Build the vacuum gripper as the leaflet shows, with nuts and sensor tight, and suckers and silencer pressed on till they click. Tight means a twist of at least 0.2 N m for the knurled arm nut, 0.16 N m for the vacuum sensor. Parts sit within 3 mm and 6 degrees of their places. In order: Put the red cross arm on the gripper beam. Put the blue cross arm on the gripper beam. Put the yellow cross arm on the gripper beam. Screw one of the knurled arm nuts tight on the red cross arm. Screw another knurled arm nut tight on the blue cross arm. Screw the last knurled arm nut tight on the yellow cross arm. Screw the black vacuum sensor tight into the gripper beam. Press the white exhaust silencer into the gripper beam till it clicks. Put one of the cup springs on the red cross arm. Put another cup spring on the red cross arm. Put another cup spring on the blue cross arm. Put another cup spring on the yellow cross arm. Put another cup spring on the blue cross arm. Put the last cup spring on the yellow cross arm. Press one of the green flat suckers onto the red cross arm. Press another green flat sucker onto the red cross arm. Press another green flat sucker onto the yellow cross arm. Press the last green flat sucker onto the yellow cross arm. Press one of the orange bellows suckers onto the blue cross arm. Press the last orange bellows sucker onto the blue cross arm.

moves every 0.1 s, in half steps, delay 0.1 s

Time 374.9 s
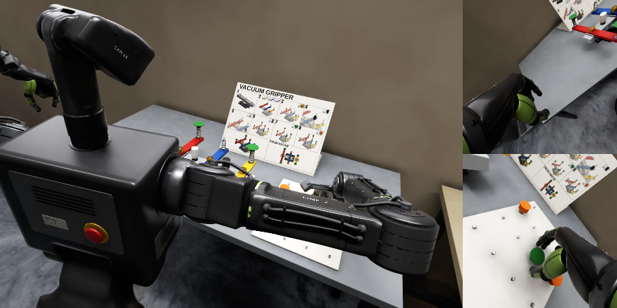C532 R579658419500600500507500600049t515515625i523579625m506579625r490540566l479539559e569582326 L359599466501600500443500418020t515478624i515429625m507456574r490460566l479461560e315559379

Rt500504500i500495500m500496500r500500501l500500501
Rt500504500i500495500m500495500
Rt500504500i500495500m500495500
Rt500504500i500495500m500495500
Rt500504500i500495500m500495500
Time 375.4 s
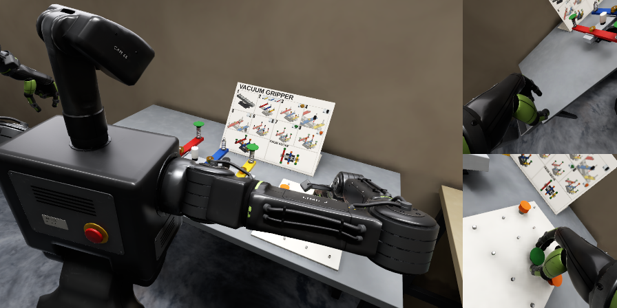C532 R579658419500600500507500600039t515520625i523573625m506574625r490540567l479539560e569582326 L359599466501600500443500418020t515478624i515429625m507456574r490460566l479461560e315559379

Rt500500499i500494500m500501500
Rt500504499i500499499m500499499r500500499l500500499
Rt500505499r500500497l500500498
R500496500t501507500m500498500l500500497
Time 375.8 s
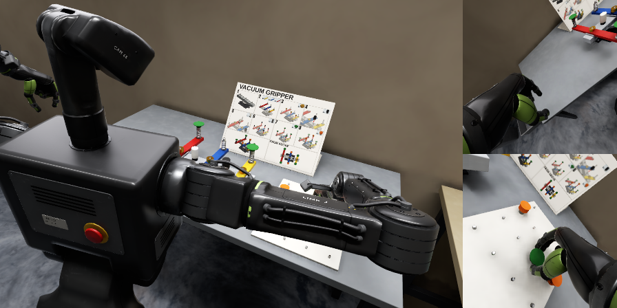C532 R579658419500600500507500600037t515520624i524571625m506572625r490540566l478539560e569582326 L359599466501600500443500418020t515478624i515429625m507456574r490460566l479461560e315559379

R499488501t501505500i500498500r500500497
R497476503
R486464502500498500500m500497499r500501498l501500498
R473456503500494500500
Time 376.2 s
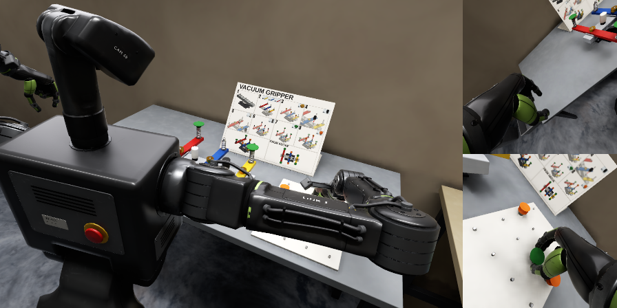C532 R579655419500600500506500600037t515521625i524572625m506573626r490540563l478539557e568581325 L359599466500600500443500418020t515478624i515429625m507456574r490460566l479461560e315559379

R462456505500482500500
R453460508500468500500
R444462510500462500500
R436462512500462500500
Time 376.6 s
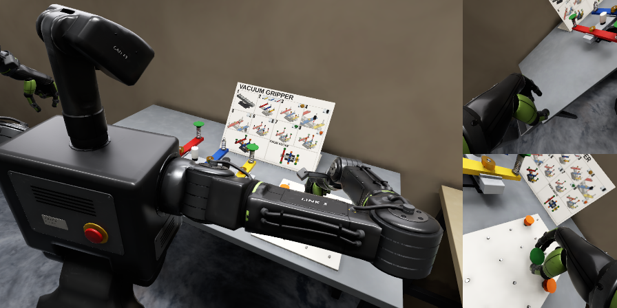C532 R570646420501600501490500599036t516521625i524572625m506572625r490541562l479539556e568581324 L359599466501600500443500418020t515478624i515429625m507456574r490460566l479461560e315559379

R433460512500462500500
R430460512500462500500
R430460512499462501500
R429460511499462501500
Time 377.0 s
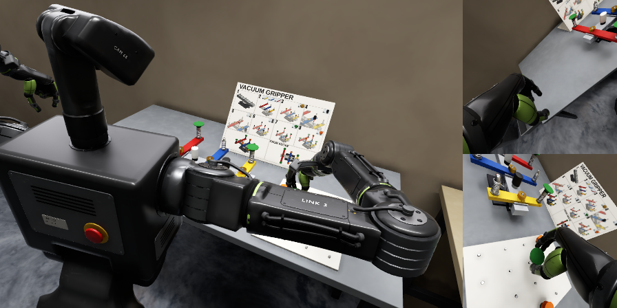C532 R555638423501600501462500592036t516521625i524572625m506572625r490541562l479539556e569583328 L359599466501600500443500418020t515478624i515429625m507456574r490460566l479461560e315559379

R429460511499462501500
R432458511500462500500
R432458511500462500500
R429460511499464501500
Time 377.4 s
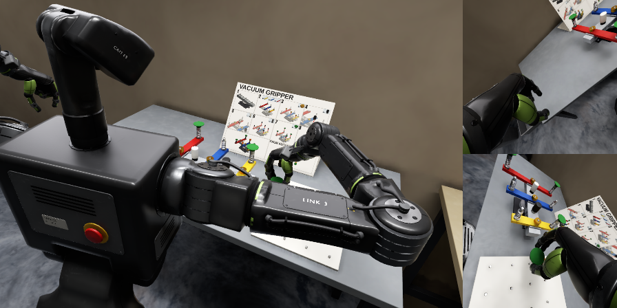C532 R540629425501600501437500578036t516521625i524572625m506572625r490541562l479539556e572587337 L359599466501600500443500418020t515478624i515429625m507456574r490460566l479461560e315559379

R430460512499464501500
R433460512500462503500
R434460511501462501500
R436462510500462500500e503504578
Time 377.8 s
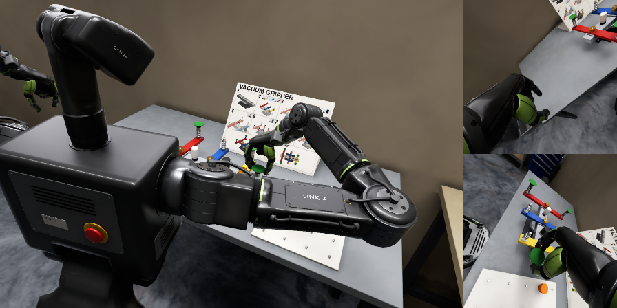C532 R525620428500600501418500557036t516521625i524572625m506572625r490541562l479539556e574591351 L359599466500600500443500418020t515478624i515429625m507456574r490460566l479461560e315559379

R443470509500464500500e499500571
R454478509500468500500e497504562
R463486507499480501500e496508547
R471494504499490501500
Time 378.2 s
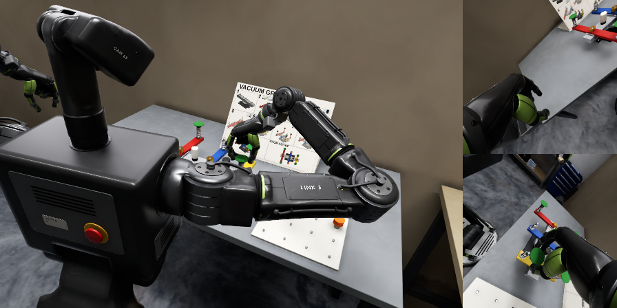C532 R514615430500600501406500535036t516521625i524572625m506572625r490541562l479539556e574591365 L359599467501600500443500418020t515478624i515429625m507456574r490460566l479461560e315560379

R484512501
R494524500
R499518499
R501506499
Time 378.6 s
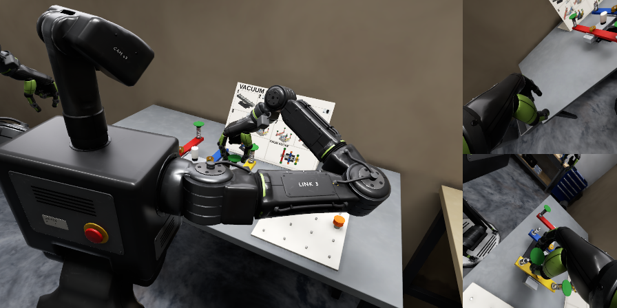C532 R510617430500600500405500532036t516521625i524572625m506572625r490541562l479539556e573593367 L359599467501600500443500418020t515478624i515429625m507456574r490460566l479461560e315559379

hold
Rt499504499
hold
hold
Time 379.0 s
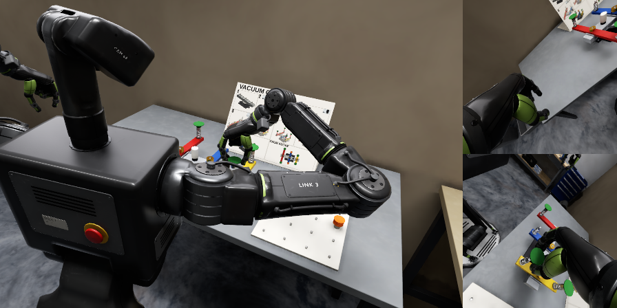C532 R511618430500600500405500532036t515520625i524571625m506572625r490541562l479539556e573593366 L359599467501600500443500418020t515478624i515429625m507456574r490460566l479461560e315559379

hold
R500498497
hold
R501498499
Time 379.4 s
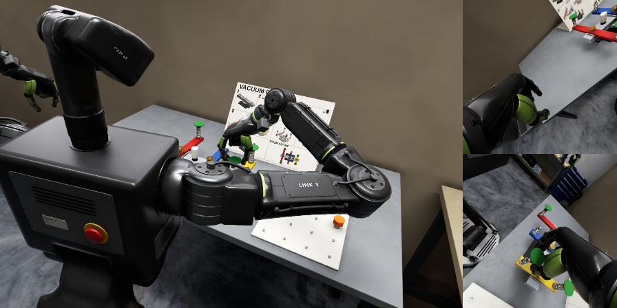C532 R511618430500600500405500532036t515520624i524571625m506572625r490541562l479539556e573593366 L359599467501600500443500418020t515478624i515429625m507456574r490460566l479461560e315559379

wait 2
R501502499
R501506499
R501508499
R501508499
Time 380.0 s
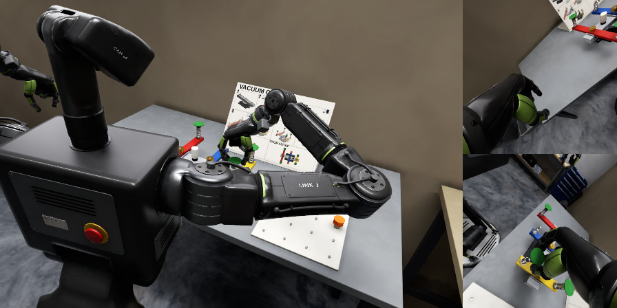C532 R511619430500600500405500532036t515520624i524571625m506572625r490541562l479539556e573593366 L359599467501600500443500418020t515478624i515429625m507456574r490460566l479461560e315559379

R501508499
R500508500t501504500i499498500
R500508500
R500508500
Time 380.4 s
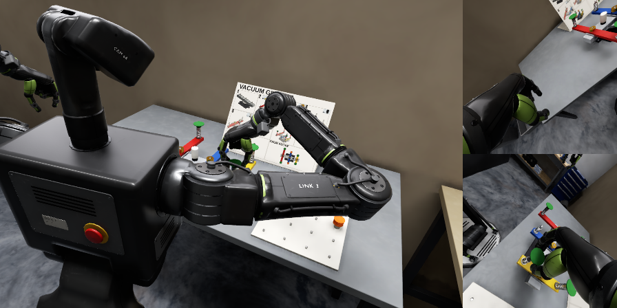C532 R511621430500600500405500532037t515520625i524571626m506572625r490541562l479539556e573593365 L359599467501600500443500418020t515478624i515429625m507456574r490460566l479461560e315559379

R501508499
hold
R501502499
R501502499
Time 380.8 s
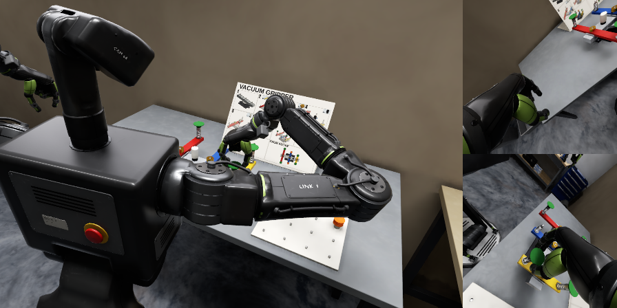C532 R511622430500600500405500532037t515520625i523571626m506572625r490541562l479539556e573594365 L359599467501600500443500418020t515478624i515429625m507456574r490460566l479461560e315559379

R500502500
R500502500
R500502500
R501502499
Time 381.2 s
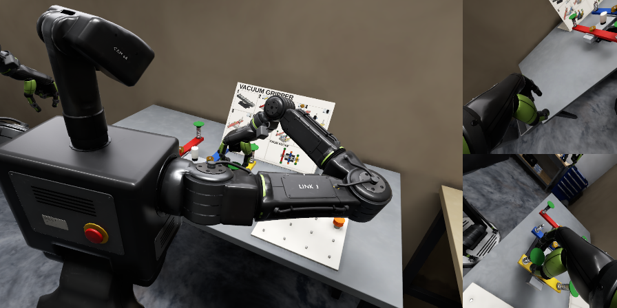C532 R511623430500600500405500532037t515520625i523571626m506572625r490541562l479539556e573594365 L359599467501600500443500418020t515478624i515429625m507456574r490460566l479461560e315559379

R501504499
R501506499
R500504500
hold
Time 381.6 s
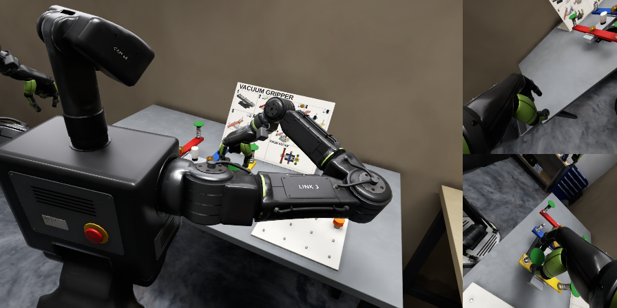C532 R511624430500600500405500532037t515520625i523571626m506572625r490541562l479539556e573594364 L359599467501600500443500418020t515478624i515429625m507456574r490460566l479461560e315559379

hold
hold
R501502499t501509498i500496499m500496499
R501506499t501514497i500494499m500494499r500501498l500501499
R501510499t501516496i499493498m500493498r500500497l500501498
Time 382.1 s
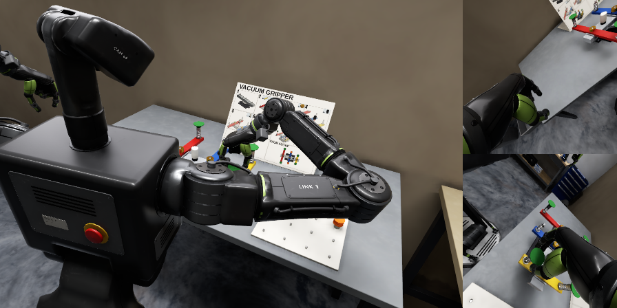C532 R511625430500600500405500532036t515521625i524571626m506572625r490541562l479539556e574594364 L359599467501600500443500418020t515478624i515429625m507456574r490460566l479461560e315559379

R501510499i499492498m500492498r500500497
Rr500501497l500501498
R501500499l500501498
R501494499500500500500r500501498l500501498
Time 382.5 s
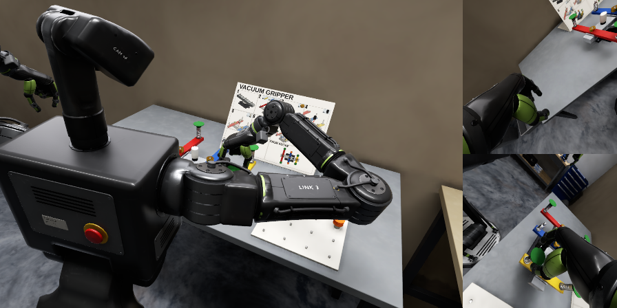C532 R511626430500600500405500532034t515522624i524571625m506572625r490542558l478541553e574595364 L359599466501600500443500418020t515478624i515429625m507456574r490460566l479461560e315559379

R501490499
hold
Rr499501499
hold
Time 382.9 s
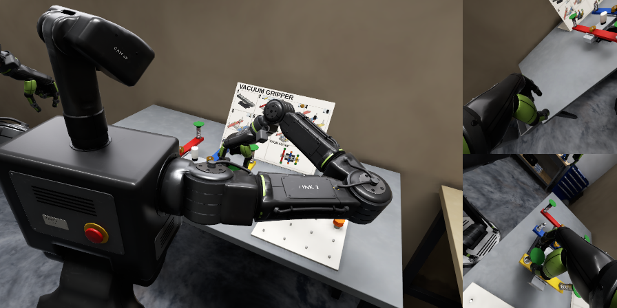C532 R511625430500600500405500532035t516522624i524571625m506572625r490543556l478542551e574595364 L359599467501600500443500418020t515478624i515429625m507456574r490460566l479461560e315559379

hold
R500498497
hold
hold
hold
R501498499
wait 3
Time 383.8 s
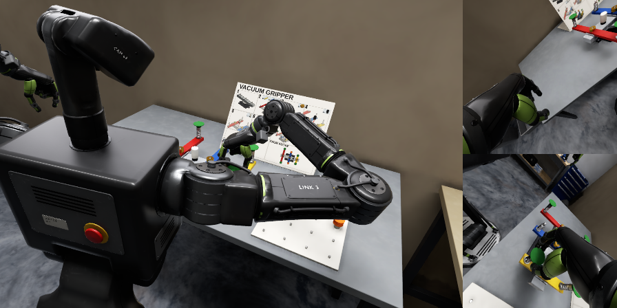C532 R511625430500600500405500532035t515522624i524571625m506572625r490543556l478542551e574595364 L359599467501600500443500418020t515478624i515429625m507456574r490460566l479461560e315559379

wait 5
Rt500507499i499496499m500496499
R500494500t500501500i500499500m500499500
Rt500498500i500502500m500502500
Rt500496500i500504500m500504500
Rt500494500i500507500m500507500r500499502l500499501
Rm500505500r500500504l500500503
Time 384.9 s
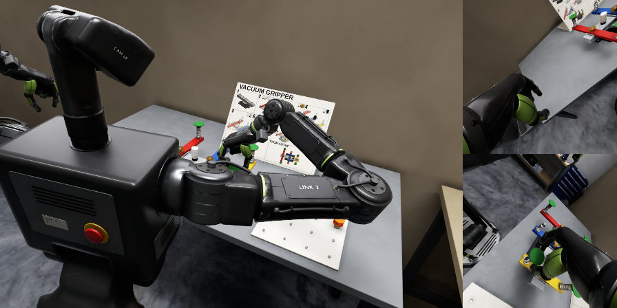C532 R511625430500600500405500532043t515518624i524575625m506576626r490543557l478541551e574595364 L359599467501600500443500418020t515478624i515429625m507456574r490460566l479461560e315559379

Rt500497500r500499504l500499504
Ri500501500r501497504
Rt500498500i500502500m500502500r501498504l501497504
Rr500499505l501498503
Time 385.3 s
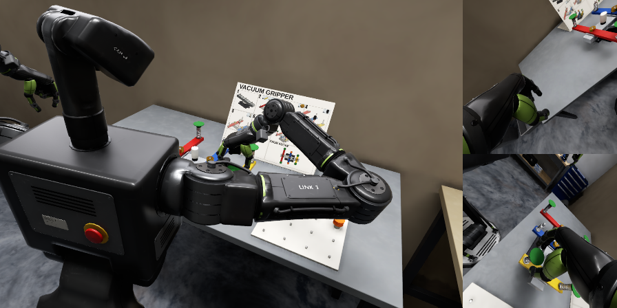C532 R511625430500600500405500532050t515515624i524579626m506579626r490540562l478540556e573595364 L359599467501600500443500418020t515478624i515429625m507456574r490460566l479461560e315559379

Rl501499503
hold
R504486502r500500501l500500501
R511466503l500500501
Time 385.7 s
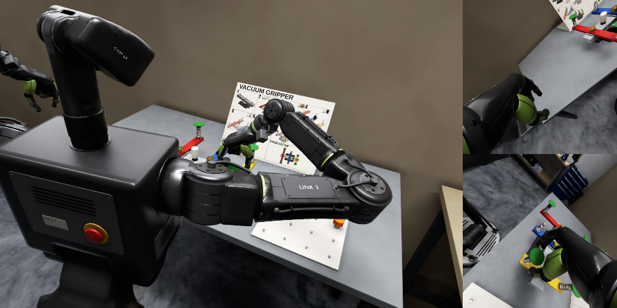C532 R511624430500600500405500532053t515513624i524580626m506581626r490540566l479539559e573594364 L359599467501600500443500418020t515478624i515429625m507456574r490460566l479461560e315559379

R520460507500508500500
R532472511500520500500
R549492518500530500500t500501500i500499500m500499500
R564512526500534500500
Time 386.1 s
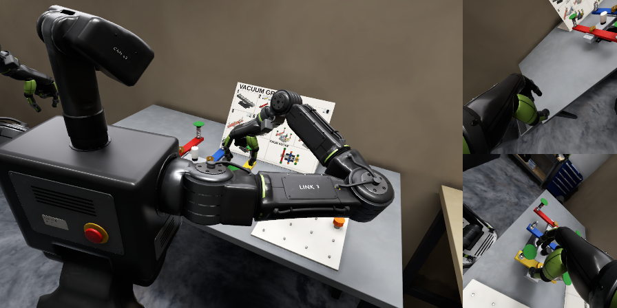C532 R518618433500600500410500545053t515513624i524580626m506581626r490540566l478539560e574593362 L359599467501600500443500418020t515478624i515429625m507456574r490460566l479461560e315559379

R568526527500534500500
R563534524501536499500
R558538523501536499500m500499500
R560544521500536500500
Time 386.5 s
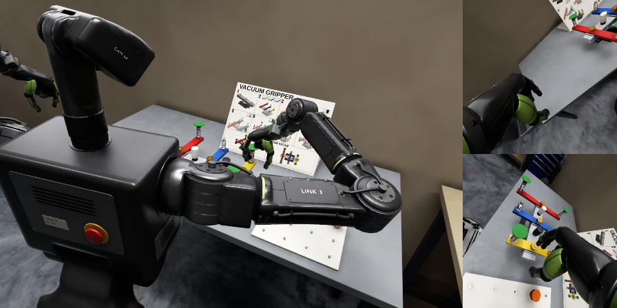C532 R531626438500600500425500567051t515514624i524580626m506580626r490540566l478539560e574593355 L359599467501600500443500418020t515478624i515429625m507456574r490460566l479461560e315559379

R563550524500536500500t500501500i500499500
R565552524501536499500
R564552523501536499500
R563552524501536499500
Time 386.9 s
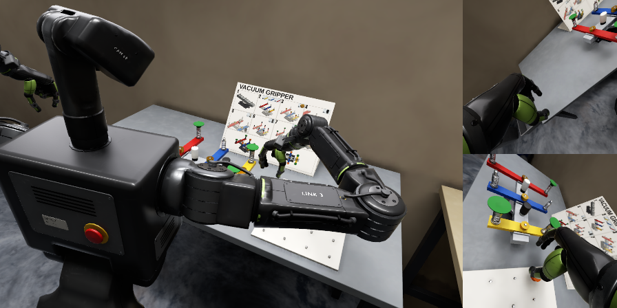C532 R545637444500600500446500584050t515514624i524579626m506579626r490540566l478539560e574594351 L359599467501600500443500418020t515478624i515429625m507456574r490460566l479461560e315559379

R557550521500536500500m500499500
R550544519500532500500
R538540515501524499500
R525536510
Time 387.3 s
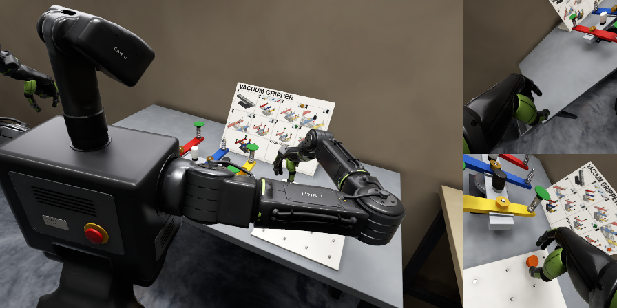C532 R556647448500600500467500594049t515515624i524579626m506578626r490540566l478539560e574595351 L359599467501600500443500418020t515478624i515429625m507456574r490460566l479461560e315559379

R514526506
R506512503
hold
hold
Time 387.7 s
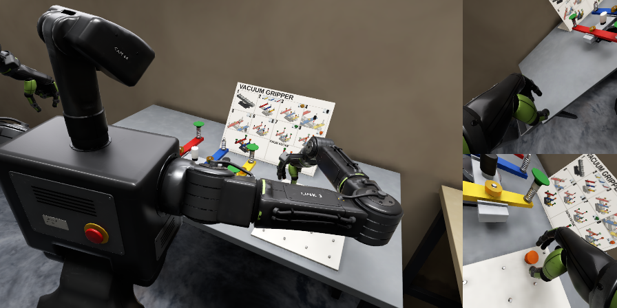C532 R558651449500600501468499595049t515515624i524579626m506578626r490540566l478539560e574596352 L359599467501600500443500418020t515478624i515429625m507456574r490460566l479461560e315559379

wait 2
R500510500
R499524499
R499528499
R499522499
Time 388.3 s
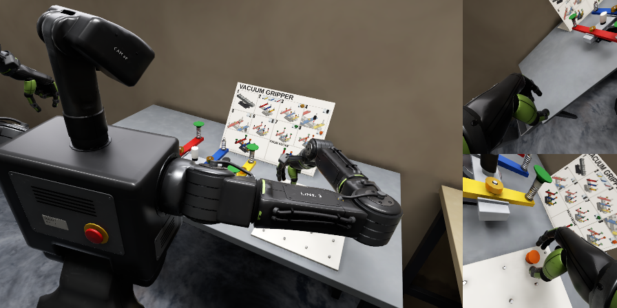C532 R558654449500600501468499595049t515515624i524579626m506578626r490540566l478539560e574597352 L359599467501600500443500418020t515478624i515429625m507456574r490460566l479461560e315559379

R497514500
hold
hold
R500500500t500505500i500495500m500496500
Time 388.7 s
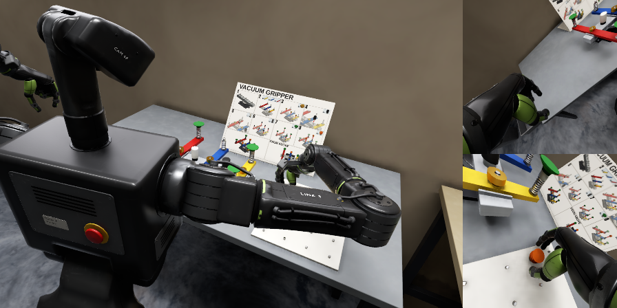C532 R557657449500600501468499595049t515515624i524579626m506578626r490540566l478539560e574598353 L359599467501600500443500418020t515478624i515429625m507456574r490460566l479461560e315559379

hold
Rt500501500i500499500m500499500
Rt500505499i500498499m500497499r500500499l501500499
Rt500504500i500494500m500495500r500500501l501500500
Ri500495500r500500501
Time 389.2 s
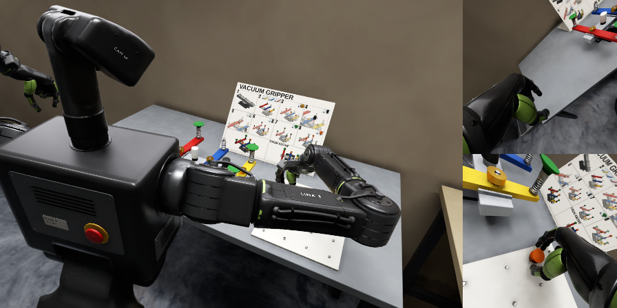C532 R558657449500600501468499595037t516521624i524573625m506573625r490540566l479539559e574598353 L359599467501600500443500418020t515478624i515429625m507456574r490460566l479461560e315559379

Rt499503500i500496500m500495500r500500501
Rt499504500i500495500m500495500
Ri500495500m500495500
Rt500504500i500495500m500495500
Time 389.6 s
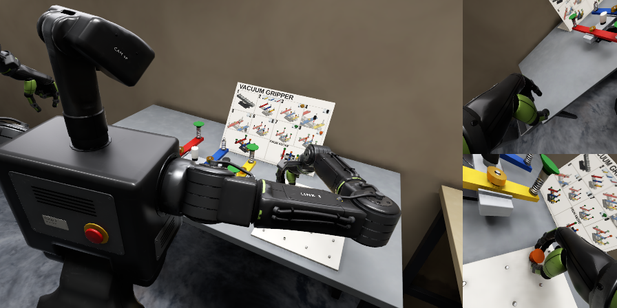C532 R557657449500600501468499595029t515524624i524567626m506568626r490540566l479539560e574598353 L359599467501600500443500418020t515478624i515429625m507456574r490460566l479461560e315559379

R500496500t500501500i500499500m500499500
R500488500t501506499i499498499m500498499r500500499l500500499
R499476499t501511498i499497499m500496498r500500497l500500498
R496456501i499495499m500495498l501500497
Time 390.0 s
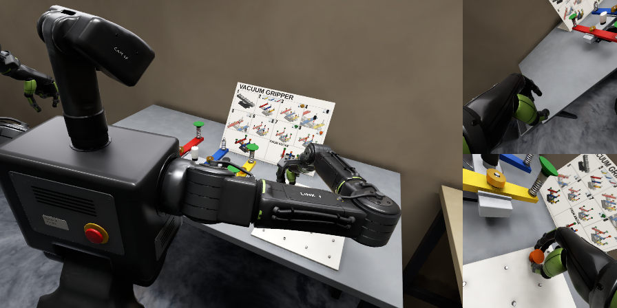C532 R557655449500600501468499595027t515525624i524567625m506567626r490540565l479539559e574597352 L359599467501600500443500418020t515478624i515429625m507456574r490460566l479461560e315559379

R488438508t501512498i499494499m500494498r500500497
R475422514499496501500r500500497l501500497e502486520
R464410522500492500500t501511497r500500497
R458406528499490499500r500500497l500500498
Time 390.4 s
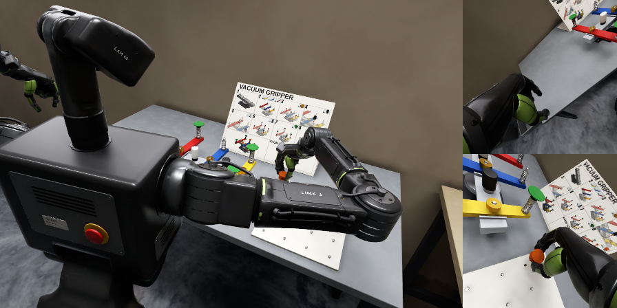C532 R553639452500600501465499594026t515525625i523566626m507566625r490540562l480539555e574595356 L359599466500600500443500418020t515478624i515429625m507456574r490460566l479461560e315559379

R453408529499490499500r500500497l500500498
R450410532500490500500
R446414533500490500500r500501497l500501498
R436428539500488500500
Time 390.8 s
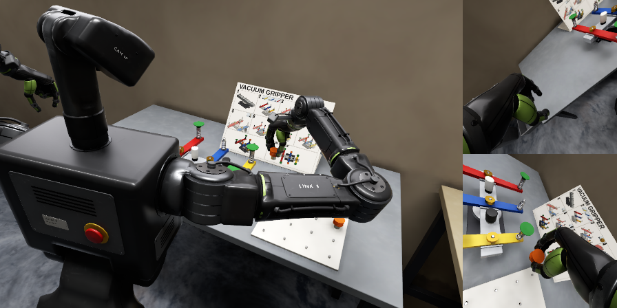C532 R542620459501600500458500591026t515525624i523566626m507566625r490540559l479539553e573593368 L359599467500600500443500418020t515478624i515429625m507456574r490460566l479461560e315559379

R426444546500484500500
R418464550499482501500e476486581
R413480552500482500500t500511498r499501499l500501499
R410492552501482501500
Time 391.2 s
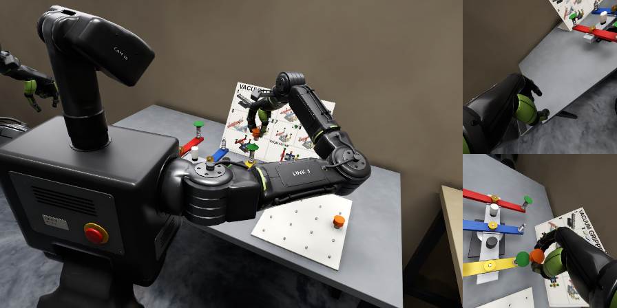C532 R525611469501600500447500585026t515525624i523566626m507566625r490541557l479540552e568591387 L359599467500600500443500418020t515478624i515429625m507456574r490460566l479461560e315559379

R408498551501482501500
R418502547503482500500r500502499l500501499
R430504539501482499500
R450508529500488500500
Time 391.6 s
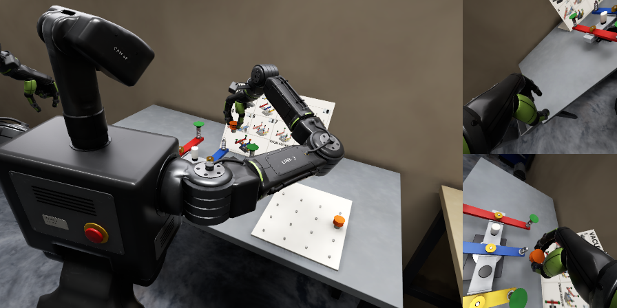C532 R507612480501600500436500577026t514525624i523566626m507566625r490543556l478542551e558591402 L359600467501600500443500418020t515478624i515429625m507456574r490460566l479461560e315559379

R469514517
R487522506
R497526500
R503518497
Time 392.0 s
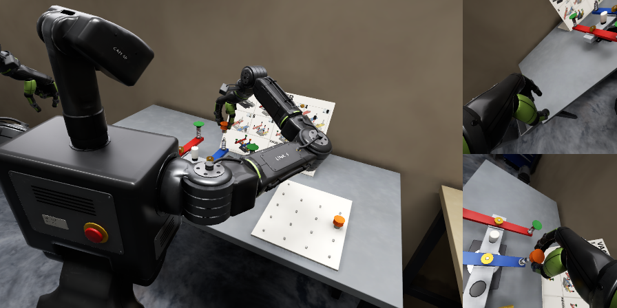C532 R502617483500600500434500575026t514525624i523566626m507566625r490543556l478542550e556593406 L359599467501600500443500418020t515478624i515429625m507456574r490460566l479461560e315559379

hold
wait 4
R502496496
hold
R502496496
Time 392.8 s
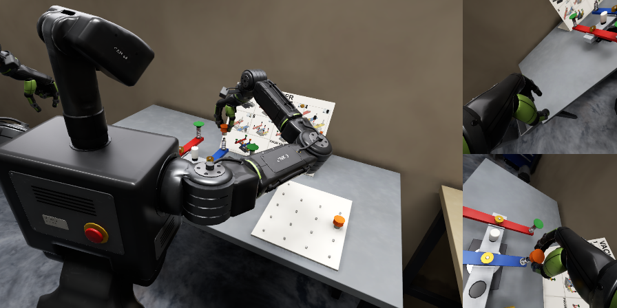C532 R502617483500600500434500576026t514525624i523566626m507566625r490543556l478542550e556594405 L359600467501600500443500418020t515478624i515429625m507456574r490460566l479461560e315560379

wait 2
R502500496t502516496i499492498m499492497
R502504496t502517496m499491497
R501508499t502518495i499491497
R501508499m500491497
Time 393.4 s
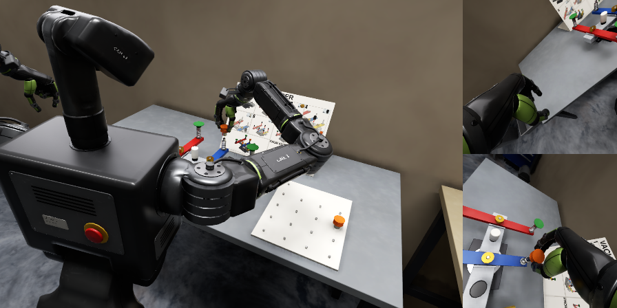C532 R502618483500600500434500576025t515526624i524566625m506566625r490543556l478542550e556594405 L359599467501600500443500418020t515478624i515429625m507456574r490460566l479461560e315560379

R500508497
R502508496i499491498
R502508496e503496497
R502508496
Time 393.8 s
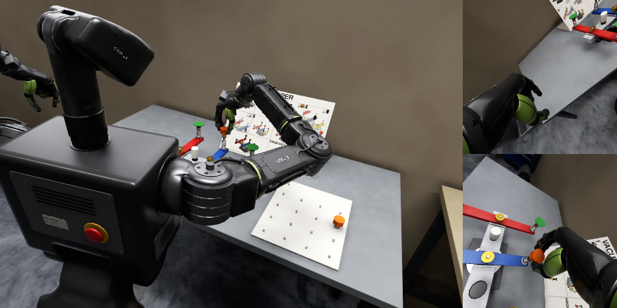C532 R502621483500600500434500576025t515526624i524566625m506566625r490543556l478542550e557595405 L359600467501600500443500418020t515478624i515429625m507456574r490460566l479461560e315560379

R500508497
R501508499
R501510499
R503510497
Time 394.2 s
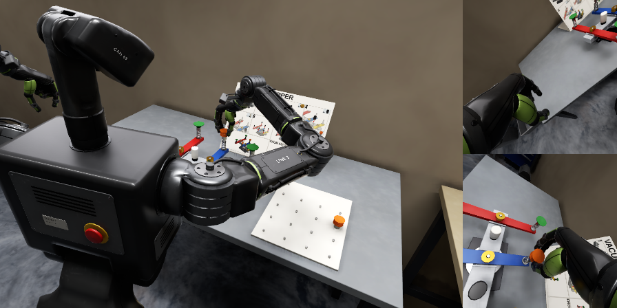C532 R502623483500600500434500576025t515526624i524566626m506566625r490543556l478542550e557595404 L359599467501600500443500418020t515478624i515429625m507456574r490460566l479461560e315560379

R502508496
R502506496
hold
R501498499
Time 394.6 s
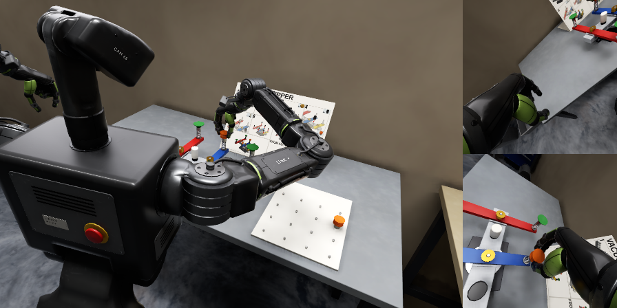C532 R502624483500600501435500576025t515526624i524566626m506566626r490543556l478542550e557596404 L359599467501600500443500418020t515478624i515429625m507456574r490460566l479461560e315560379

R500492497
R502490496
hold
hold
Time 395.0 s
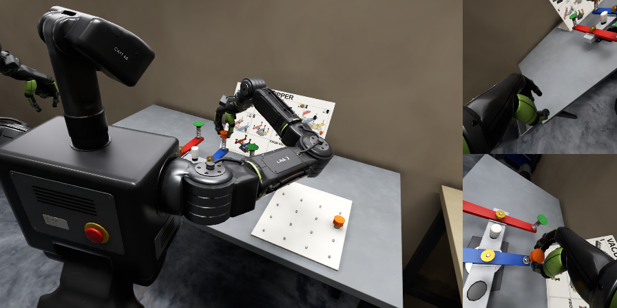C532 R502624483500600500434500576025t515526624i524566626m506567626r490543556l478542550e557596404 L359600467501600500443500418020t515478624i515429625m507456574r490460566l479461560e315560379

hold
Rt501509498i499495499m500495498
R502494496t501500500i500499500m500499500
Rt500498500i500502500m500502500
Rt500496500i500504500m500504500
Rt500490500i500511499m500511499r500499502l500499501
Rt500491500m500511499r500497503l501498505
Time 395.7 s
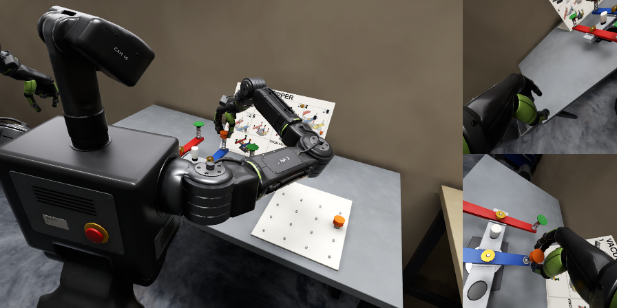C532 R503623483500600500434500576032t515523624i524570626m506570626r490543556l478542551e557596404 L359599467501600500443500418020t515478624i515429625m507456574r490460566l479461560e315560379

R501498499t500495500i500506499m500506499r500498506l500499504
Rr500499504l501498504
Rm500498500l500499504
R502494496r500500502l501499504
